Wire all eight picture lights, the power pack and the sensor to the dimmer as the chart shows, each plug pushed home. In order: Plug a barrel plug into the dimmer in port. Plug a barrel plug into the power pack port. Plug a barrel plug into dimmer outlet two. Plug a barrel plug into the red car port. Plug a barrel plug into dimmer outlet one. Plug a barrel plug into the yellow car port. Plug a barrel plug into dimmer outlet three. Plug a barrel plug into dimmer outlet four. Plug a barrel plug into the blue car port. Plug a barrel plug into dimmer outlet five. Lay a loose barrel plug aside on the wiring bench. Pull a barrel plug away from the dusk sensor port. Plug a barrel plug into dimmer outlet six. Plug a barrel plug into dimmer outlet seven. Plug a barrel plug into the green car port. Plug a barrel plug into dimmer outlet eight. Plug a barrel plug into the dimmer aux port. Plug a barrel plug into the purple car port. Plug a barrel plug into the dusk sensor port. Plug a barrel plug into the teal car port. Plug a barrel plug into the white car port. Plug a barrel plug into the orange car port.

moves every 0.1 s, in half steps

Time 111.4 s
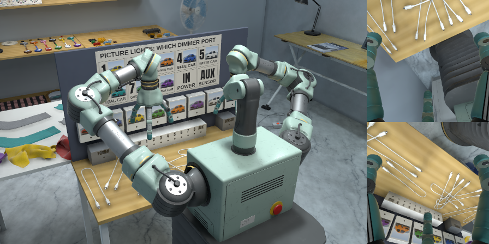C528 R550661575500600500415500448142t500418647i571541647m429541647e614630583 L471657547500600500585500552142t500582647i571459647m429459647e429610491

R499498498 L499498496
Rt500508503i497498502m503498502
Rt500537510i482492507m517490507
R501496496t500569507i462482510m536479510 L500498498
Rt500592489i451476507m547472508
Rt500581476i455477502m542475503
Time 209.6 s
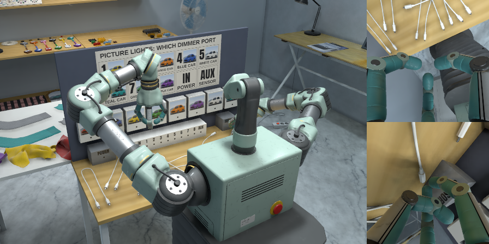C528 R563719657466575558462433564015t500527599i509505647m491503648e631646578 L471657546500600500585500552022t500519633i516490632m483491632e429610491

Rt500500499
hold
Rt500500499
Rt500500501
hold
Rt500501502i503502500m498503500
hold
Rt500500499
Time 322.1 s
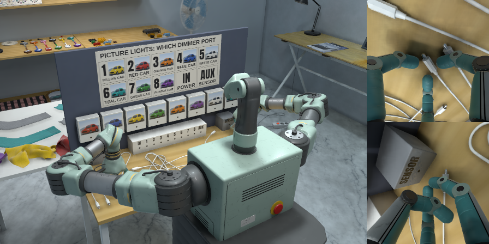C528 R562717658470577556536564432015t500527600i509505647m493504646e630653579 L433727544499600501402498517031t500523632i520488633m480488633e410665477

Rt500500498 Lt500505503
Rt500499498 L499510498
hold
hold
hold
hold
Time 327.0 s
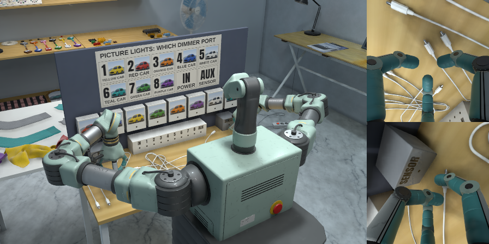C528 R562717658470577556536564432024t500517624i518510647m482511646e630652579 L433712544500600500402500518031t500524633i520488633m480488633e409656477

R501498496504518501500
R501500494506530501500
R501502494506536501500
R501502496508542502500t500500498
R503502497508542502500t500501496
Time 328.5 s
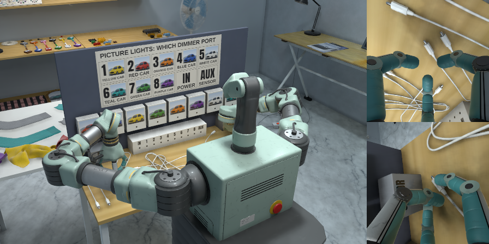C528 R565719658530565570473576440024t500518622i518510647m482511646e607651588 L433712544500600500402500518031t500524633i520488633m480488633e409656477

R500500498503518497500t500499502
Rt500499502
Rt500499503
hold
hold
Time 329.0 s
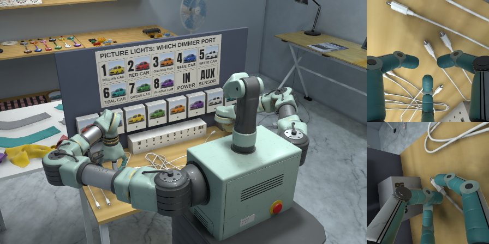C528 R565720658534564568471577443023t500517626i518510647m482511646e602651589 L433712544500600500402500518031t500524633i520488633m480488633e409656477

Rt500495506i497498499m503498500
Rt500496503i497498500
Rt500497501m503498500
Rt500500499
Ri499500500
hold
Rt500501497
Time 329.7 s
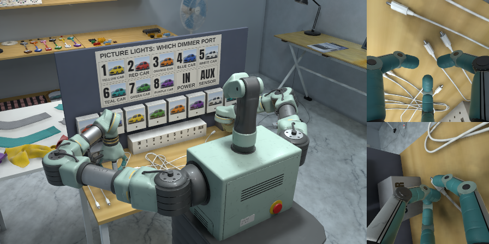C528 R565720658534564568471577443017t500514627i515509647m485509646e602651589 L433712544500600500402500518031t500524633i520488633m480488633e409656477

hold
hold
Rt500500498i498499500m502499500
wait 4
Rt500500501
hold
Rt500500501
Rt500500501
Rt500499502
hold
Rt500499502
hold
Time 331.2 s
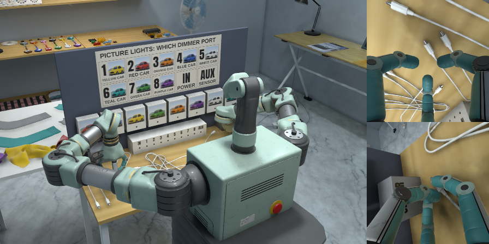C528 R565720658534564568471577443013t500513628i513508647m487508646e602651589 L433712544500600500402500518031t500524633i520488633m480488633e409656477

Rt500501498
R501502496502500500500t500501497
R501510496
R501514496502500499500
R501514496502500499500t500500499
R501514496505500497500
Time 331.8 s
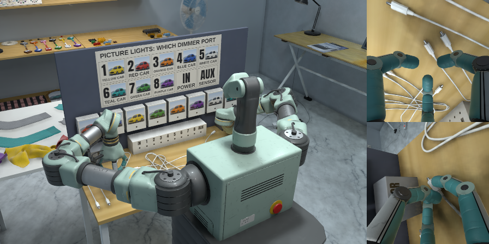C528 R565722657535563569472577443014t500514625i513508647m487508646e601651589 L433712544500600500402500518031t500524633i520488633m480488633e409656477

R501512496
hold
Rt500500501
Rm500501501
hold
Rt500500501i500501500
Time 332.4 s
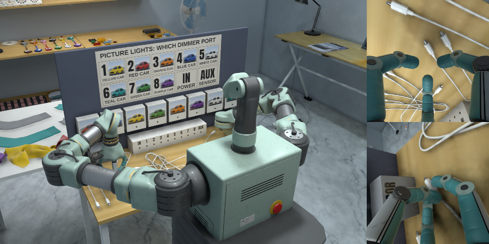C528 R565724657535562570472579445014t500514625i513507647m486507647e600651589 L433712544500600500402500518031t500524633i520488633m480488633e409656477

Rt500500499m501502501
Rt500499500m501502500
R500500498
Rt500500499m501503499
Ri500502500
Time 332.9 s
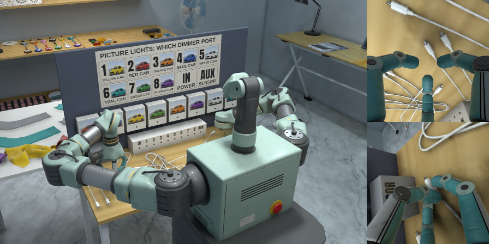C528 R565724657535562570472579445013t500514625i513507647m487507647e600651589 L433712544500600500402500518031t500524633i520488633m480488633e409656477

Rt500500498
R500498498i500503500m500504500
Rt500500498
Ri500504501m500504501
Rm500504502
hold
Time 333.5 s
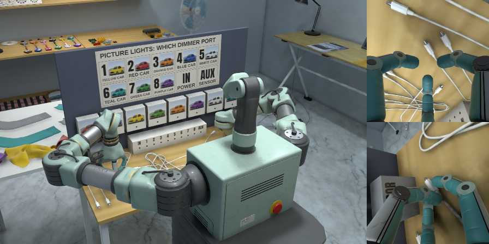C528 R565724657535562570472579445015t500514622i513508646m487508646e600651589 L433712544500600500402500518031t500524633i520488633m480488633e409656477

Rt500506492i495497500m504497500
Rt500510489i496497500m504496500
Rt500510489m504495500
Rt500508489
Rm505498500
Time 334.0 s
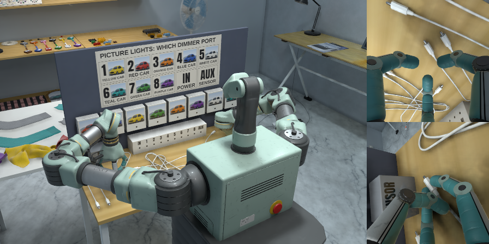C528 R565724657535562570472579445018t500525609i512505647m488504648e599651589 L433712544500600500402500518031t500524633i520488633m480488633e409656477

Rt500503494m507500499
Rt500501495m509502498
Rt500501496m512502496
Rm514501494
hold
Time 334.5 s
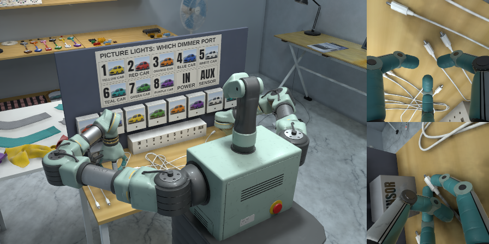C528 R565724657535562570472579445020t500528601i515506648m491505648e599651589 L433712544500600500402500518031t500524633i520488633m480488633e409656477

hold
hold
Rt500499498m500498499
Rm500497498
R503498497500496500500t500499498m500496498
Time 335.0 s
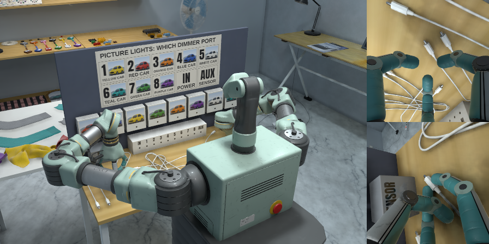C528 R565724657535562570472579445020t500527599i515505648m491504647e599651589 L433712544500600500402500518031t500524633i520488633m480488633e409656477

R503496497498490501500m502497497
R505496497495482503500m505499498
R507496496493474504500t500500501m508502498
R507496496491468504500e548494488
R507496496491466504500
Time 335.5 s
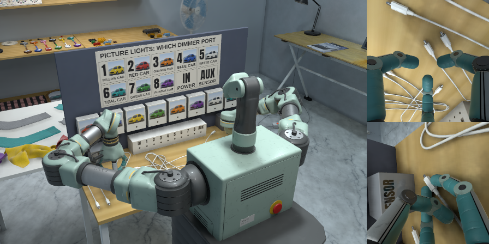C528 R566724657524565572479576438019t500527599i514505648m491503647e607650588 L433712544500600500402500518031t500524633i520488633m480488633e409656477

R505496495491466502500t500501502m504502500
R505496495491466502500m506502499 L500496498
R505496497493466503500t500500498m508503498
R505496497494466501500t500499498m510502497
R505496497494466501500m512502495
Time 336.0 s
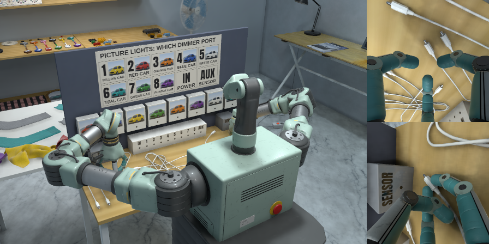C528 R566724656504570571496571430019t500527599i515505648m491505648e619649584 L433712544500600500402500518031t500524633i520488633m480488633e409656477

R505496497494464501500t500500499
R502498499496464501500
R502498499498464500500
R502498499498466500500
R500498498498466500500
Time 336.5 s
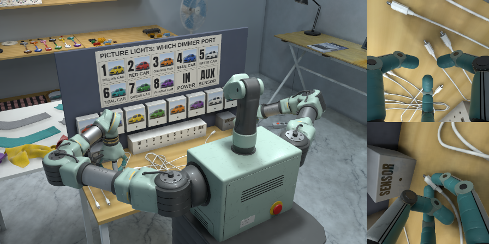C528 R566724656485572567516569429020t500527598i517505649m494506647e628650580 L433712544500600500402500518031t500524633i520488633m480488633e409656477

R500498500496466499500
R498498500496464499500
R498498500498464500500e509504496
R496498499498464500500m499498500
R497498497500464500500t500499500m498496500e505506497
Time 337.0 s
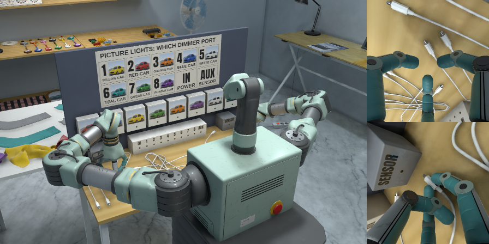C528 R566724656468574559535567435020t500527598i517505649m494505647e632650578 L433711544500600500402500518031t500524633i520488633m480488633e409656477

R495498497500464500500m497495499
R496498499500468500500m500496498e502514500
R494496499500472500500t500500501m504499497
R496496499500478500500t500501501m508503497
R497496497
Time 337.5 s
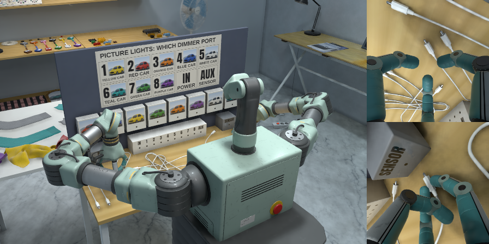C528 R564724656455574550550567445018t500527599i513505648m490501646e633651577 L433711544500600500402500518031t500524633i520488633m480488633e409656477

hold
Rt500501502m503503501
Rt500500499m505504501
Rt500499498m508505500
R499498496500504500500t500499498m509505499
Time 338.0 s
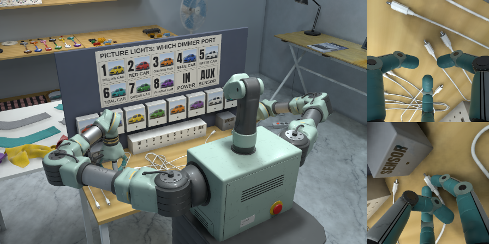C528 R564724656454574549551567446019t500528598i514506648m491504648e633651577 L433712544500600500402500518031t500524633i520488633m480488633e409656477

R499500498498514500500m511504497
R499500498497522497500m511503495
R499500498497528497500
R499500498497528497500
R498500500497528497500
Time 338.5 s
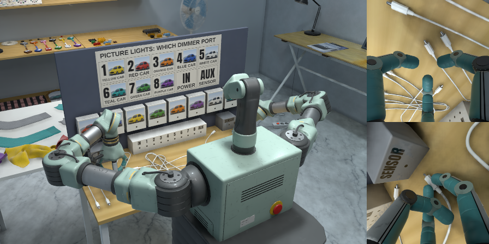C528 R564724656462576553543565438018t500527598i516505649m495504646e631650578 L433712544500600500402500518031t500524633i520488633m480488633e409656477

R500498500499524498500
hold
R500500498500508500500
R500500498
hold
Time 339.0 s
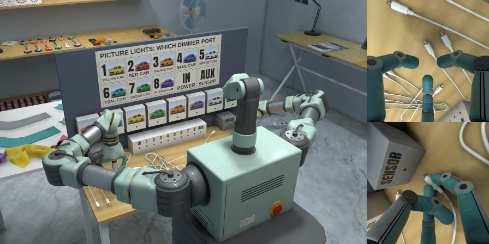C528 R564724657469576557536565433018t500527598i517506649m495505646e630650579 L433712544500600500402500518031t500524633i520488633m480488633e409656477

hold
Ri506503500m495503500
Rt500500501i505503500
Ri505503499
Rt500501502i505504501m496503500
Rt500501502i506506502m496503500
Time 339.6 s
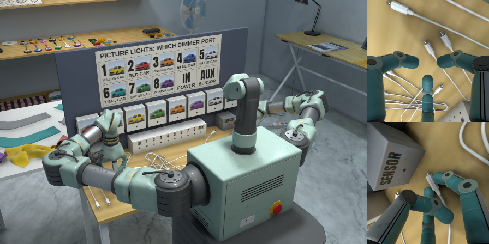C528 R564724657469576557536565433024t500527599i520506647m491507646e630650579 L433712544500600500402500518031t500524633i520488633m480488633e409656477

Rt500501503i505506503m495503500
Ri502506502m494503500
Ri499505502m495503501
Rt500500501i497505502
Ri495504501m497502501
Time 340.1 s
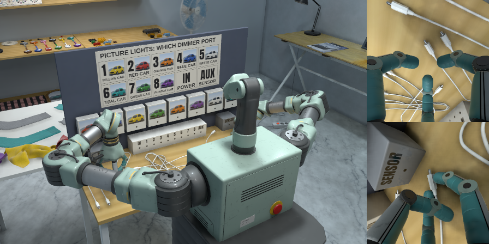C528 R564724657469576557536565433029t500528602i519507648m484511646e630650579 L433712544500600500402500518031t500524633i520488633m480488633e409656477

Ri496504501m495504501
Ri498505502m495505501
Ri501505502m494506501
Ri505506502m495507502
Ri507506502 Li501500500m499500500
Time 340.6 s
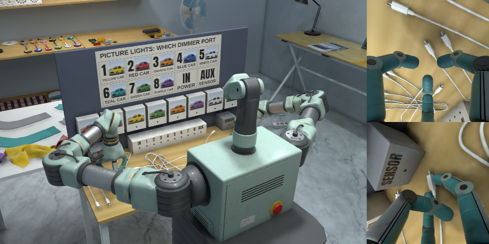C528 R564723657469576557536565433031t500528602i517508649m481513646e630650579 L433712544500600500402500518031t500524633i520488633m480488633e409656477

Lt500506505i506497505m494497505
Lt500524514i522488514m478488514
Lt500542515i536479515m464479515
Lt500547509i543475509m457475509
Lt500535501i530483502m470483502
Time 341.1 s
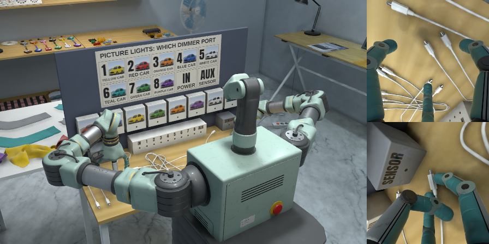C528 R564723657469576557536565433032t500528603i518508649m482513646e630650579 L433712544500600500402500518121t500569649i559466649m441466649e409656477

hold
Lt500508498i507496498m493496498
hold
R501500496i502499500m501498501 Lt500496499i499501499m502501499
R503482495i503498499m502497501 L500500498t500486499i491505499m509505499
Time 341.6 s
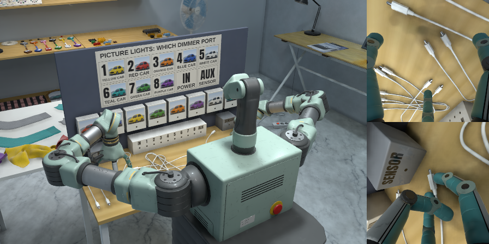C528 R564723657469576557536565433031t500528603i519508649m482512646e630650579 L433712544500600500402500518141t500578647i568461647m432461647e409656477

R506458491i504498499m503496501 L500504498m510505500
R505424489i502500499m502498501 Lt500490499i491505499m509505499
R504404482500500502500i500503499m499500500 L499504496t500495500i490505500m510506500
R502398474497500505500i498504499m497501500e525460481 L499504496t500496500i489506500m510506500
R501400467493500511500 L499506496t500496500i489506500m510506500
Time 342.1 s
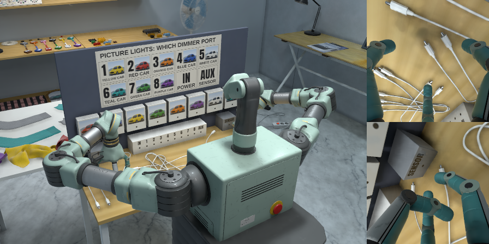C528 R565706653468576556535565432032t500528602i520509648m482511647e635644576 L433713544500600500402500518107t500564646i552470647m448470647e409657477

R497404460490500516500i499502499 L499506498t500494500i490506500m510506500
R492408453490500518500 L499506498t500493500i490506500m510506500
R484414443489498522500m499500500 L499506498t500492500i490506500m510506500
R478422435489498522500i500501500 L501506496t500491500i490506500m510506500
R467434429488498524500 L501506496t500491500i490506500m510506500
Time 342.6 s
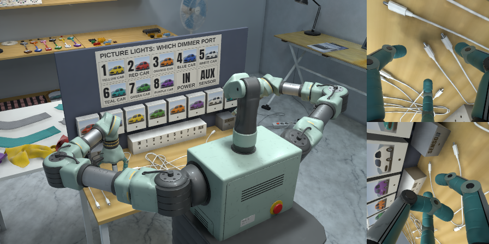C528 R563689643457575550526564427033t500528602i519511647m481511647e643641569 L432715544500600500402500518081t500554646i539477647m461477647e409658477

R457442427487500522500 L501504496t500491500i490506500m510506500
R448450424489498520500 L499504498t500489500i490506500m511506500
R443454425490498518500e499486498 L499504498t500488500i490506500m511506500
R439462426490498516500 L499506498t500488500i490506500m511506500
R435466427490498516500 L501506496t500488500i489506500m511506500
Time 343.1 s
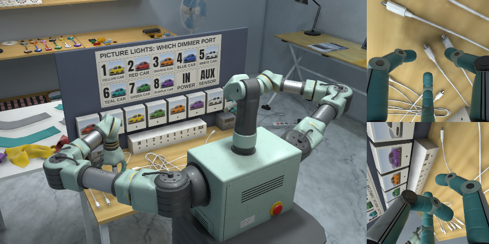C528 R550677625444571543516560422033t500528603i519511647m481511647e646639567 L433717543500600500402500518044t500536646i524486647m477487647e409659477

R430472428491498514500 L501504496t500488500i490506500m507504500
R428476428492496515500 L499504498t500488500i495503500m505503500
R426480428492496515500 L499504498t500488500i496502500m504502500
R426482430492496515500 L499506498t500497499i494503498m506504498
R426486430493498513500e459478525 L501506496t500488495i481511490m519511490
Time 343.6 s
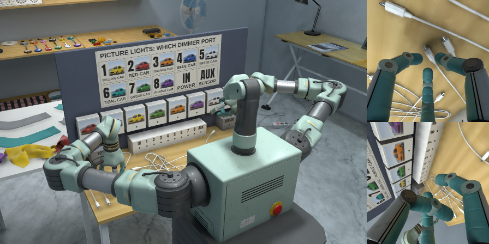C528 R533673609436567537512556418033t500528603i519511647m481511647e641636571 L432718543500600500402500518020t500521646i514492646m486492646e409660477

R426488430493498511500 L501506496t500498500i497502499m503502499
R424490429493496511500 L500504498t500488496i489507493m512507493
R426492431493496511500 L499504498t500503503i509494504m491494504
R433494442495496511500 L499504498t500502502
R445496452496498507500e451486524 L501504496
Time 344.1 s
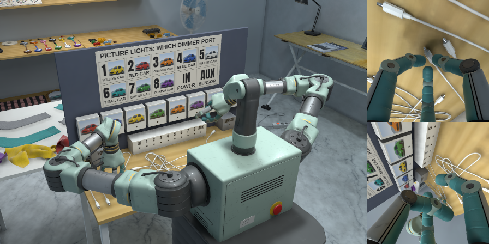C528 R517671595430563533509553416033t500528602i519511647m481511647e630632577 L432720543500600500402500518015t500517646i513493645m487493645e409661476

R468496470 L501502496
R487496485500500502500
hold
hold
hold
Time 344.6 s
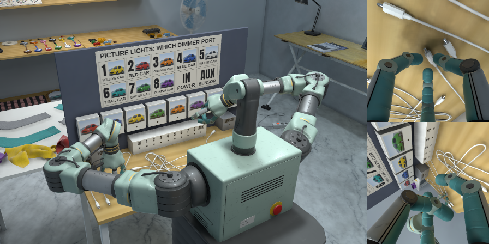C528 R514671592429563532508553415033t500528603i519511647m481511647e626631578 L432720543500600500402500518020t500518647i515491646m485491646e409661476

hold
hold
hold
L502498500
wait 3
L501506496
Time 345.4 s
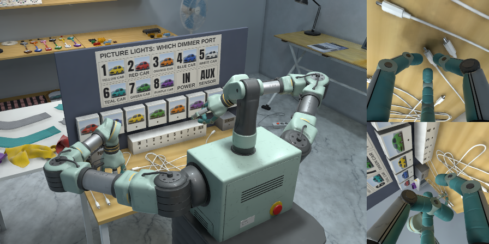C528 R514671592429563532508553415033t500528602i519511647m481511647e626631578 L433720543500600500402500518020t500518647i515491646m485491646e410661477

L501516496
L501522496
L501522496
L501514496
hold
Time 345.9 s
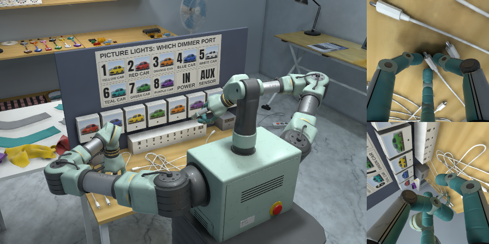C528 R514671592429563532508553415033t500528603i519511647m481511647e626631578 L433725543500600500402500518020t500518647i515491646m485491646e410664476

hold
hold
hold
Lt500495500i497502500m504502500
hold
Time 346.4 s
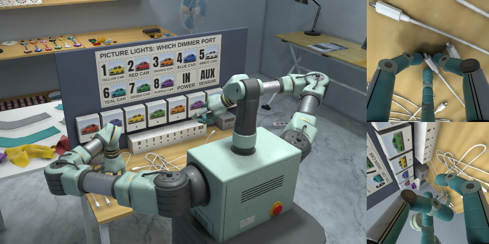C528 R514671592429563532508553415033t500528603i519511647m481511647e626631578 L433725543500600500402500518019t500517647i515491646m485491646e410664476

Lt500495500
Lt500498499i499501499m501501499
Lt500494497i494504497m506504497
Lt500491495i489507494m510507494
Lt500489494i487508492m513509492
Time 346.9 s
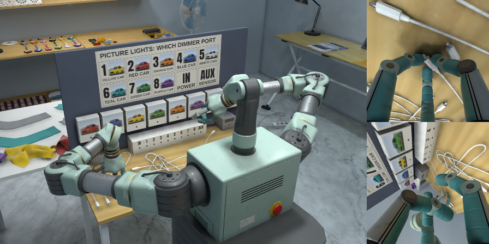C528 R514671592429563532508553415033t500528602i519511647m481511647e626631578 L433725543500600500402500518012t500514647i512492646m489492646e410664476

Lt500489494i489508493m509507494
Lt500488494i490509493m506506496
L500496498i491509494m505506497
L500492498
L500486498
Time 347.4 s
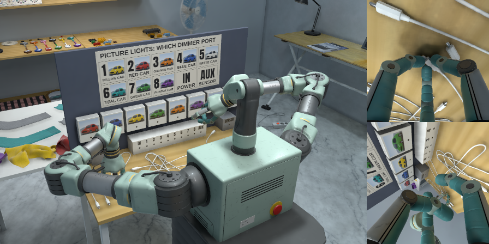C528 R514671592429563532508553415033t500528603i519511647m481511647e626631578 L433724543500600500402500518007t500513646i509493644m492493644e410664476

L500480498i494509495m505508496
L500476498
hold
hold
hold
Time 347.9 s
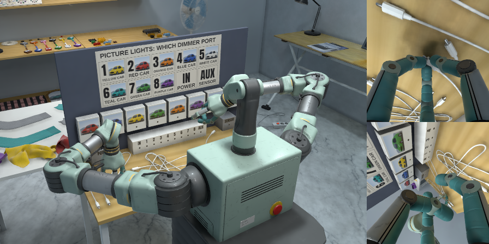C528 R514671592429563532508553416033t500528603i519511647m481511647e626631578 L433721543500600500402500518007t500513646i508493644m492493645e409662476

L500496498
Li496509496m504509496
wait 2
L503486497t500491495i497509497m502508497
L504468493t500491496i499508498m500507498
L505442489t500493497i501506499m498506499
L506424485500504500500m498505500
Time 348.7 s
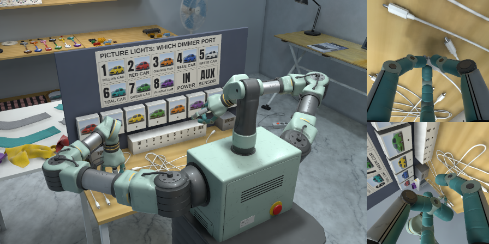C528 R514671592429563532508553415033t500528603i519511647m481511647e626631578 L433716542500600500402500518007t500514646i509494644m491494645e409659476

L506412483500506498500t500494497i502503500m497503500
L508408483500508498500
L507406487500510500500t500493497
L506408491498514500500t500499500i496500498m504500498
L507410496498522500500i495500498m506500498
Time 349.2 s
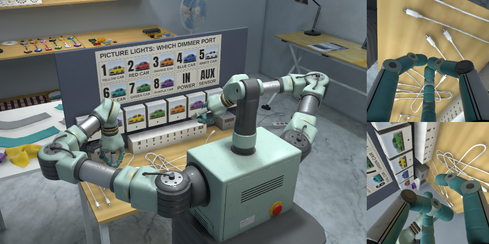C528 R514671592429563532508553416033t500528603i519511647m481511647e626631578 L434696539500600500403500524004t500508643i511497644m489497645e408647474

L506412499500528500500t500501503i498498502m502498502
L508420502500532500500
L507430504500534500500t500499502m500500502
L509442504500536500500t500496501i497501501m503502501
L511450507500536500500t500496500i496502500m504502500
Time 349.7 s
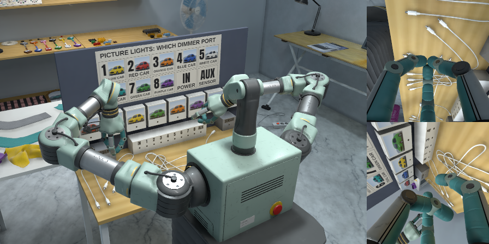C528 R514671592429563532508553415033t500528602i519511647m481511647e626631578 L436679540500600500412500547002t500508647i509495647m492495647e411634476

L511458507500536500500i496503500m504502500
L510464509500536500500i498502499m503502499
L511468507500536500500t500493497i493504496m507505496
L510472509500536500500t500491496i490506494m510506494
L510476509500536500500m510506494
